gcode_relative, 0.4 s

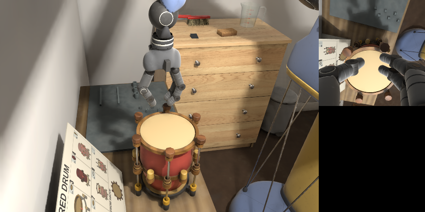R 727 2 315, 0 1 -100, -99 -14 0, 32, tips 0 -28 177, 15 27 178, -15 26 178. Base. Camera 889 672 782, -19 -79 -58, -98 21 3

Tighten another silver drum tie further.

G91 G1 X-22.9 Y-24.3 Z-25.7 A-0.1 B-0.2 C37.0 S32.0
